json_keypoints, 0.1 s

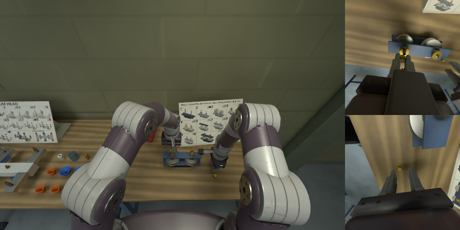R 386 -228 95, 0 1 -100, 100 7 0, 34. L 449 -1 168, 0 0 -100, -6 -100 0, 16. Base. Camera 25 -2 835, 72 -1 -70, -1 -100 0
{"right": {"points": [386.2, -229.1, 215.4, 359.4, -230.0, 95.4, 413.2, -226.2, 95.5]}, "left": {"points": [449.1, -1.3, 288.5, 448.0, -19.0, 168.4, 450.3, 17.0, 168.5]}, "base": [0.0, 0.0, 0.000]}

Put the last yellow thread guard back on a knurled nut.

{"right": {"points": [374.2, -247.4, 173.9, 348.0, -252.4, 53.8, 401.1, -242.3, 54.0]}, "left": {"points": [451.7, -6.7, 281.9, 452.5, -17.6, 161.9, 452.8, 2.9, 161.8]}, "base": [0.2, 0.1, 0.000]}
